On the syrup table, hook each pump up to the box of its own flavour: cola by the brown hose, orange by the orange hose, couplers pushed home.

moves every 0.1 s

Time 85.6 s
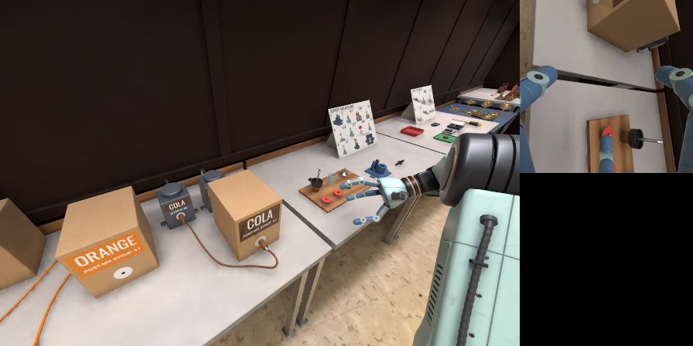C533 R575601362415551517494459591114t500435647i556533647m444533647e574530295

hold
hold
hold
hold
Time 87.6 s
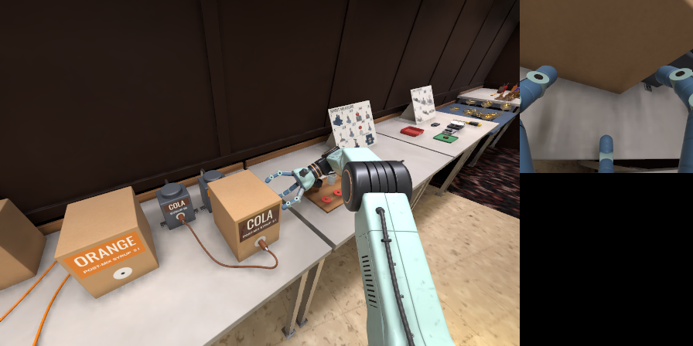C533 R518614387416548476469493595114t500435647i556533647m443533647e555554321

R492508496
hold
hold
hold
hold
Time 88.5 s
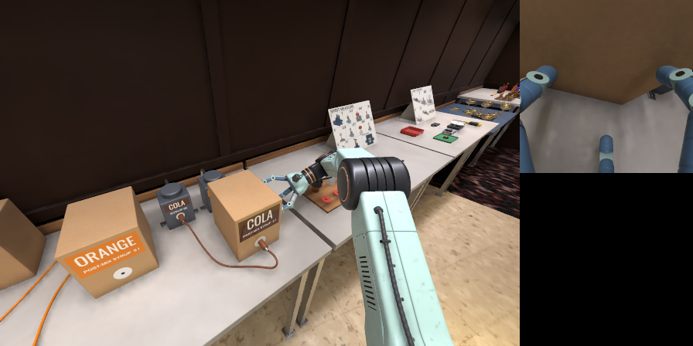C533 R511616383415547476470493595114t500435647i556533647m443533647e552551320

R489500494500494500500
R486500495500489500500
R480500496499486500500
R471502494500486499500i503498501
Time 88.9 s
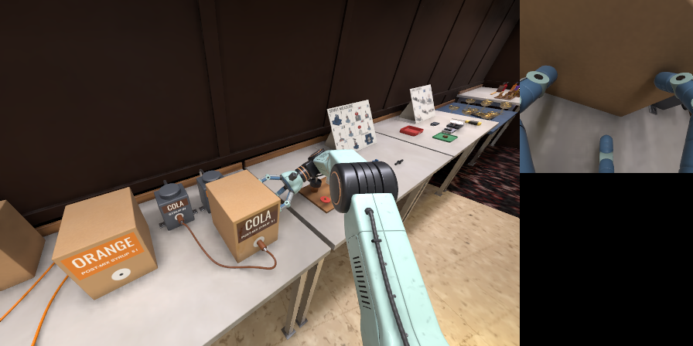C533 R506615382418545464457492590111t500435647i550535644m443533647e548555322

R462504491501486498500i506498502
R455505487501487496500i511497503
R456504482501489495500i519495504
R459503478501491496500i525494503
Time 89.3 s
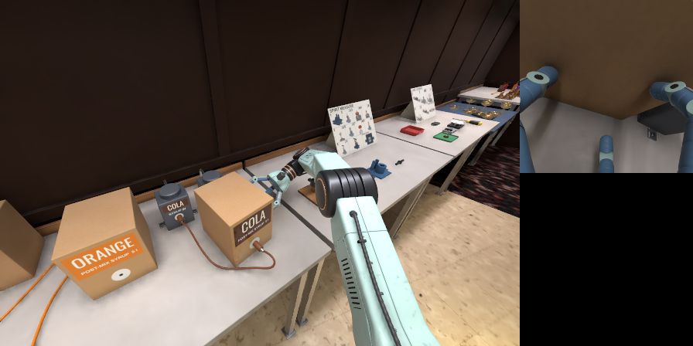C534 R495616379423544454446493584107t500437646i540539645m443533647e543561324

R463502475502494497500t500498500i527493501
R465501473502496497500i529492500
R471501475t500496500i531492499
R478500479502499498500i532492498
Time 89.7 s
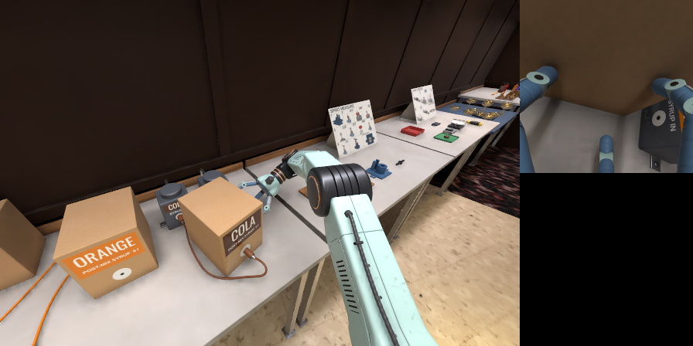C534 R486617373425546451443494582111t500435646i546539648m443533647e538557322

R486499486t500497500i533492496
Ri531491495
Ri532491494
Ri532491493
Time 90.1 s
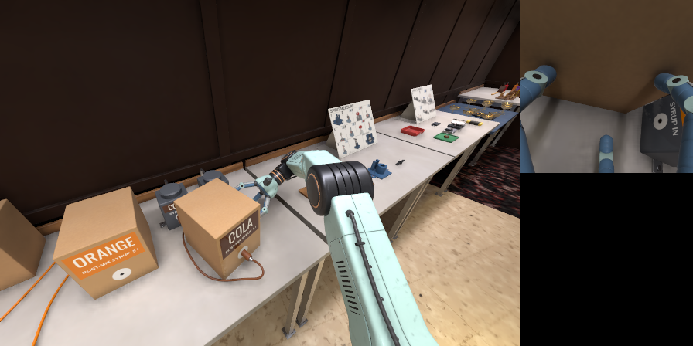C534 R485617372425546452444495583113t500434646i550538648m443533647e537555320

R492498491i533491492
R487498488i534490492
R482498484
R477497477503499500500i534490492
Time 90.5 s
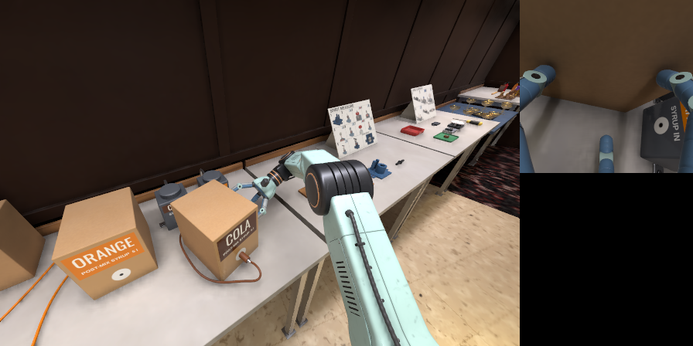C534 R483617370425546452444495583115t500433646i553536647m443533647e536554319

R476497472503501500500t500499501
R477497469503504500500t500501501i532491492
R479497467503505500500
R479498466503505500500t500503501i531492491
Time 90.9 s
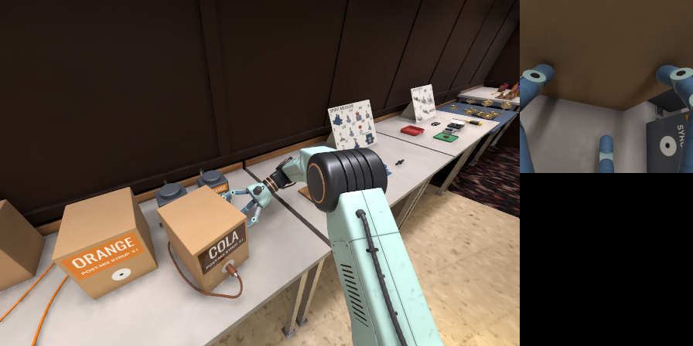C534 R477617361421546459452495587117t500433646i558533646m443533647e534544312

R479499466503504500500t500503501
R479499470503502499500i529492492
R482499476
R490499487t500502500i527492493
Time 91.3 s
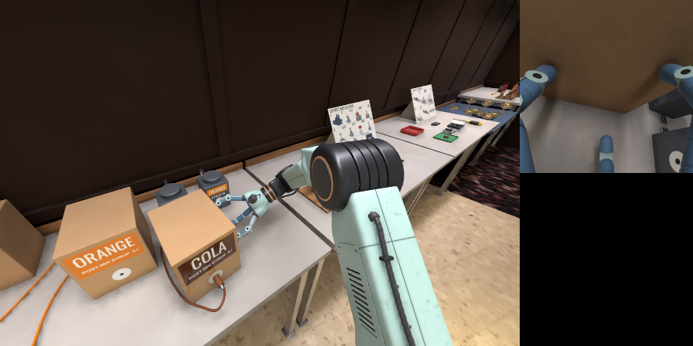C534 R474617354418544464457495590117t500434647i560534645m443533647e533537306

R498499497t500502500i526491494
R505495505t500501500
R508492507t500499499i521491495
R506495506i507494498
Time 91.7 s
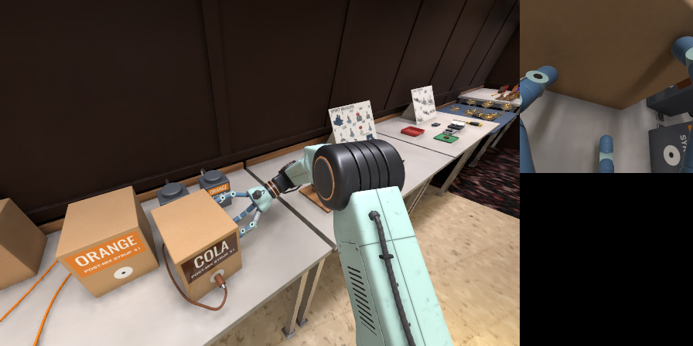C533 R478614357419546463455494589129t500435647i584524640m443533647e535538308

Ri491500504
R501500501i477506506
Ri477507505
Ri484505503
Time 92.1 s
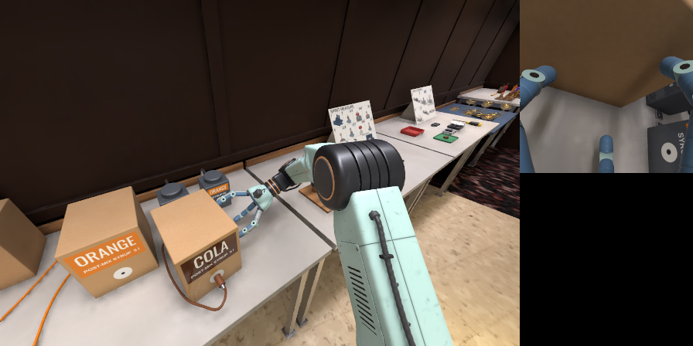C533 R478614358420547463454493589117t500435646i562530646m443533647e536538308

Ri492504501
R501498501t500502500i492499500m504498499
R504489503t500509500i488495500m509495499
R506478505t500510500i489494500m509495499
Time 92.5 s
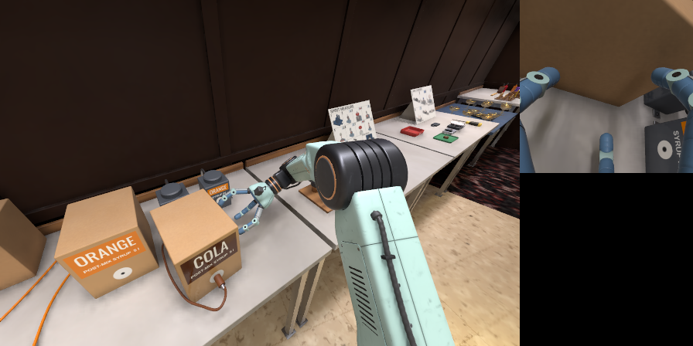C533 R479611359420547463454493589101t500440646i550529646m449529646e536537307

R508467504500499499500t500509500i488494500m511494500
R508458501500498497500t500506500i489494500m511494500
R504451495501497494500t500505500i489494500m511494500
R499449488501496492500t500506500i490494500m510494500
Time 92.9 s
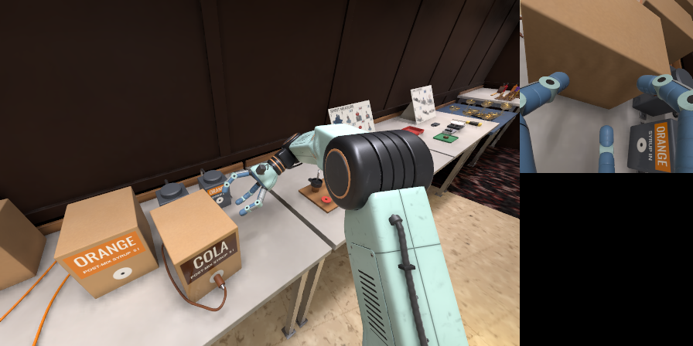C533 R482595358424551461452495587079t500448646i539523646m460523646e537532301

R496448484500496493500t500507500i490494500m510494500
R494449484498497496500t500512500i490494500m510494500
R494453487496497499500t500512500i490494500m510494500
R496460489496497502500t500512500i490494500m510494500
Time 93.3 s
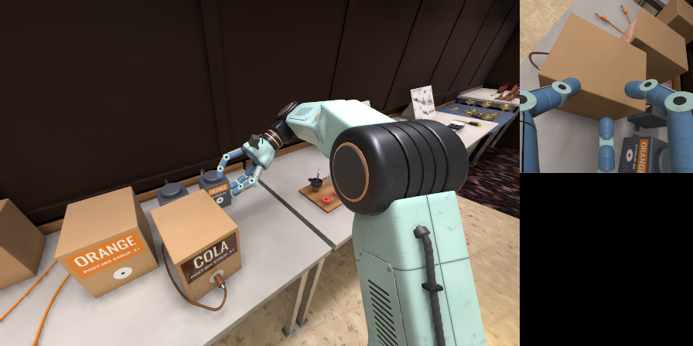C533 R480574352429556457448500585052t500460646i527516646m472516646e536526294

R497468491496498503500t500512500i491495500m510494500
R498476493496499502500t500511500i496498500m504498500
R499487496t500511500i496498500m504498500
R499497499499499501500t500502499i495497498m505497498
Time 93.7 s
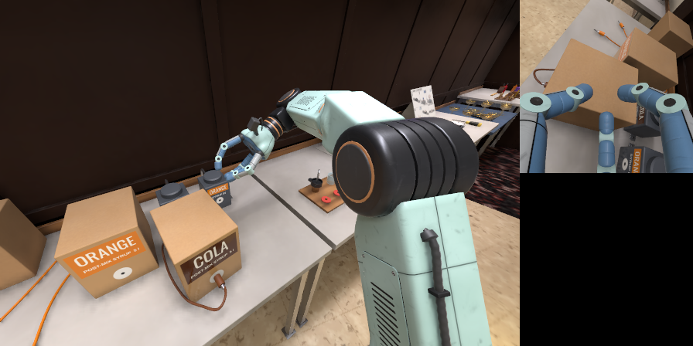C533 R479563349429552453446503584029t500476646i519511646m481511646e536525292

Rt500509496i484491493m516491493
Rt500503499i497498499m503498499
Rt500510497i491495495m509495495
Rt500499503i508505504m492504504
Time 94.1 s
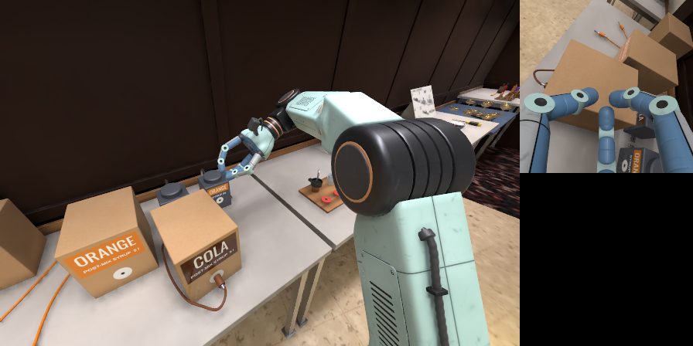C533 R479563349429552452445503584009t500483644i509505642m491506642e536525293

Rt500501500i499500500m501499500 B500501500
Rt500496503i508505504m492504504 B500503500
R500500500t500498501i505503502 B499506500
B499508500
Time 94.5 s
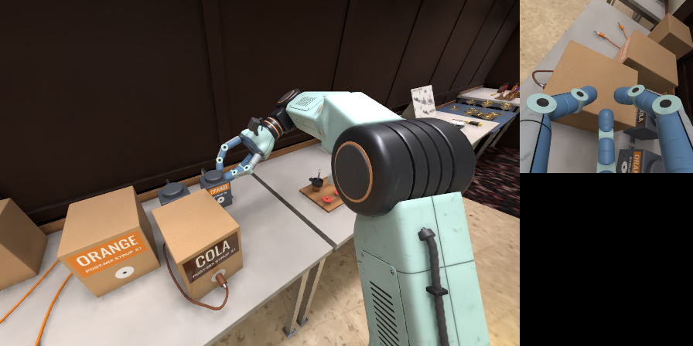C533 R479563349429552452445503584022t500480646i516510646m483509646e537525293

B498511500
B498515500
B498518500
B497520500
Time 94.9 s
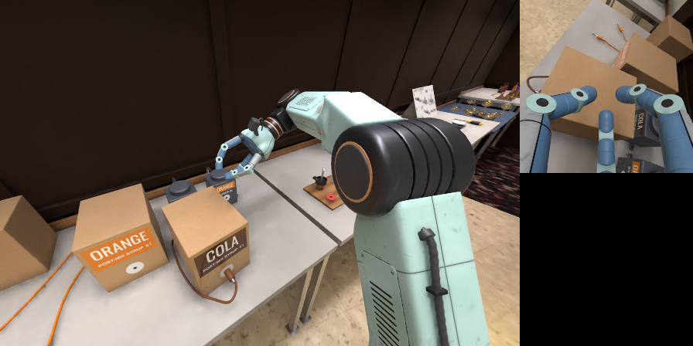C533 R479563349429552452445503584024t500479646i517510646m482510646e537525293

B497522500
B497525500
B497527500
B496529500
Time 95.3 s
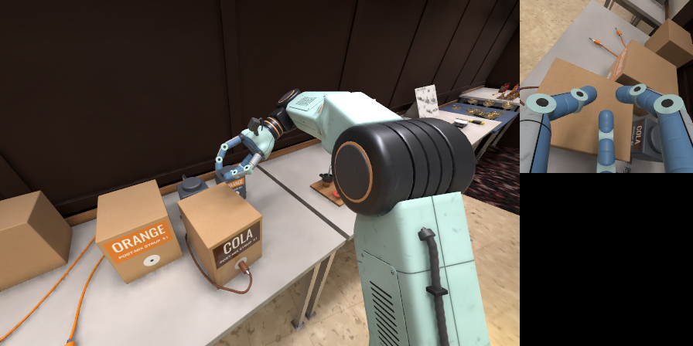C533 R479563349429552452445503584024t500479646i517510646m482510646e538525293

B496531500
B495533500
B495534499
B495536499
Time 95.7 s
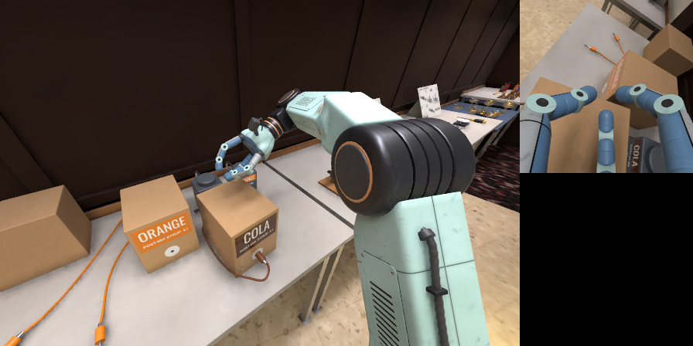C533 R479563349429552452445502584024t500479646i517510646m482510646e538525294

B495537500
B495539500
B495539500
B495539500
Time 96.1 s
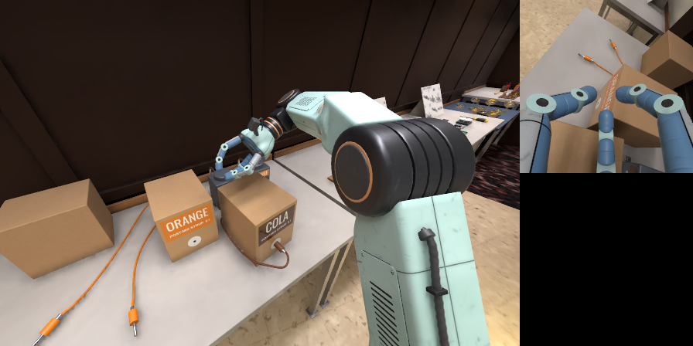C533 R479563349429552452445503584024t500479646i517510646m482510646e538525294

B495540500
B495540500
B495539500
B494539500
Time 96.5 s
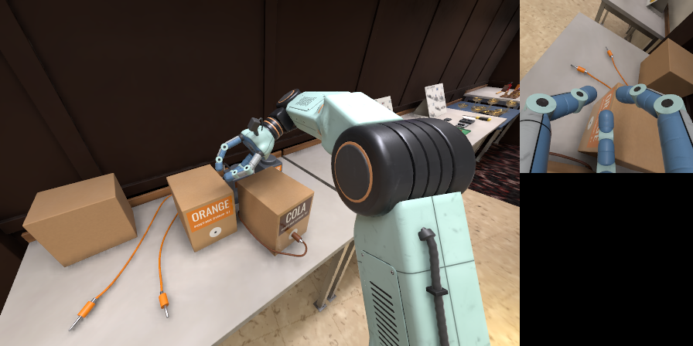C533 R479563349429552452445503584024t500479646i517510646m482510646e538525294

B494539500
B495539500
B495538500
B495536500
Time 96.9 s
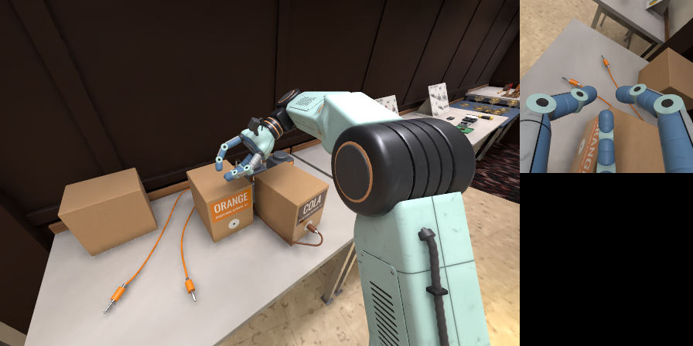C533 R479563349429552452445503584024t500479646i517510646m482510646e538525294

B496534500
B496533499
B496531499
B496529500
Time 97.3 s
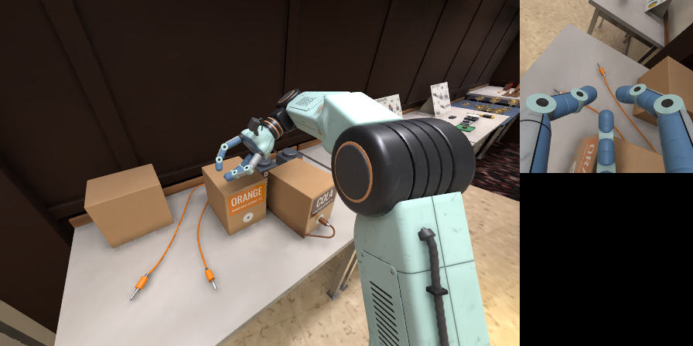C533 R479563349429552452445503584024t500479646i517510646m482510646e538525293

B496527500
B497524500
B497522500
B497520500
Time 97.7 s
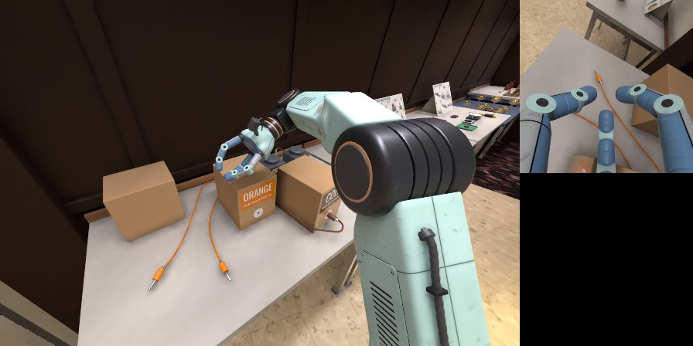C533 R479563349429552452445503584024t500479646i517510646m482510646e537525293

B498517500
B498514500
B499511500
B499508500
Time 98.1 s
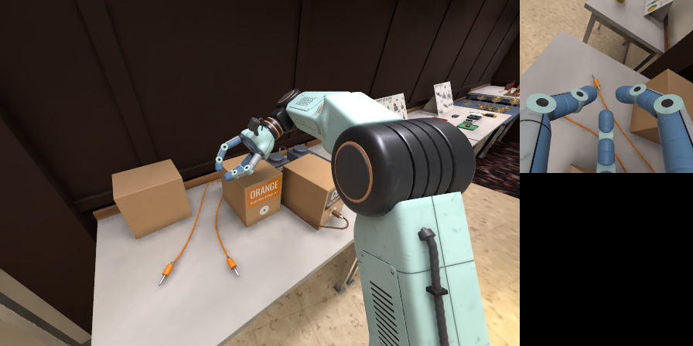C533 R479563349429552452445502584024t500479646i517510646m482510646e537525293

B499505500
hold
hold
hold
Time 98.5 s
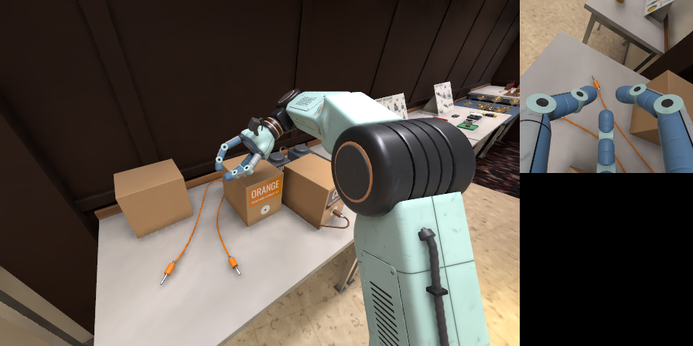C533 R479563349429552452445502584024t500479646i517510646m482510646e536525292

hold
hold
R498506498500499496500
R496513496500497492500
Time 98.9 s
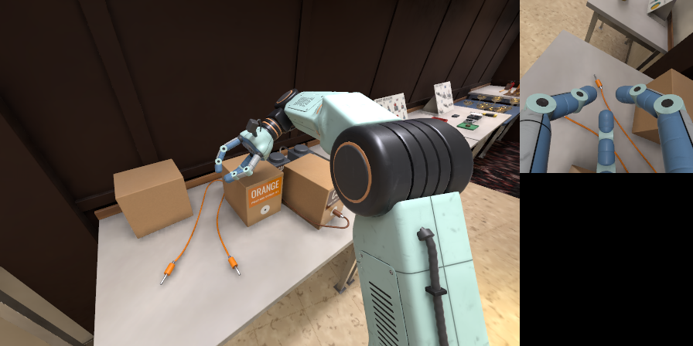C533 R478565348432554451445505583024t500479646i517510646m482510646e536525293

R495520495500496489500
R495524494500496486500
R495527494500495484500
R495530494501494482500
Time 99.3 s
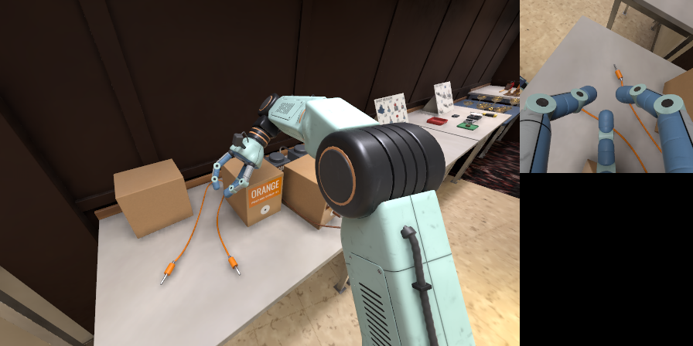C533 R476576345448567447441517579024t500479646i517510646m482510646e532527294

R495531495501494482500
R496531496501494482500
R497531497502494482500
R497531497502494481500
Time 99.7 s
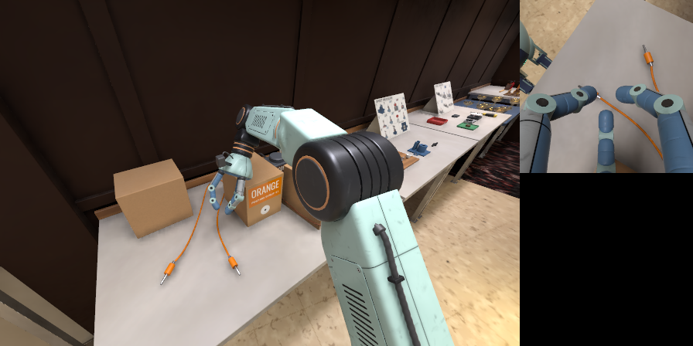C533 R476590344473579445441532574024t500479646i517510646m482510646e526531297

R497531497501494482500
R497532497501494482500
R497532498502494482500
R496533498502494482500
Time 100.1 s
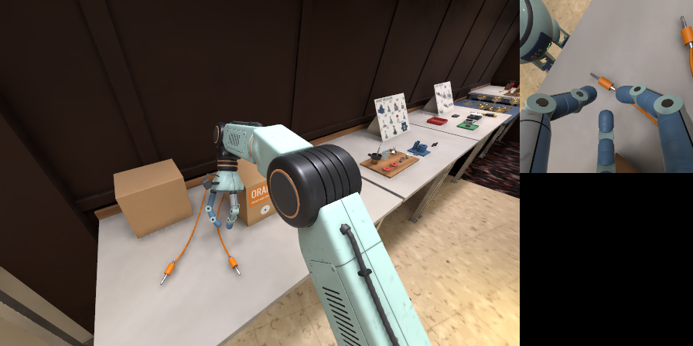C533 R475602343497583444445545570024t500479646i517510646m482510646e517538301

R496533498502494482500
R497533497501494483500
R497530496501494484500
R497526496501495486500
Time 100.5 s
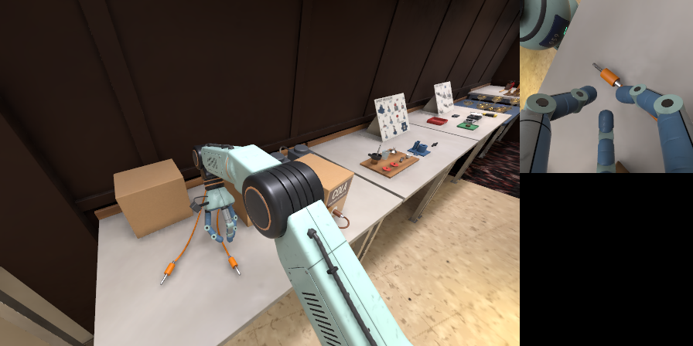C533 R474618341525581446453559566024t500479646i517510646m482510646e508547305

R497521497501496489500
R498516498500497492500
R499508498500498496500
hold
